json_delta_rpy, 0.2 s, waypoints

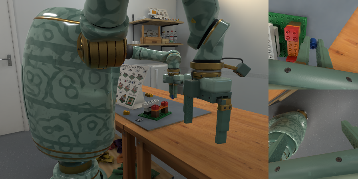R 294 -373 205, 0 0 -100, 0 -100 0, 110. L 548 233 124, 2 -1 -100, 46 -89 1, 14. Base. Camera 11 -742 386, 29 93 -20, 95 -30 -1

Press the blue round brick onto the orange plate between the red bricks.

{"right": {"position": {"x": 0.0, "y": 0.2, "z": 0.2}, "rotation": {"roll": -0.1, "pitch": 0.0, "yaw": 0.0}}, "left": {"position": {"x": -44.2, "y": 7.9, "z": -3.5}, "rotation": {"roll": 0.2, "pitch": 0.5, "yaw": 3.5}, "grip": 0.06}}
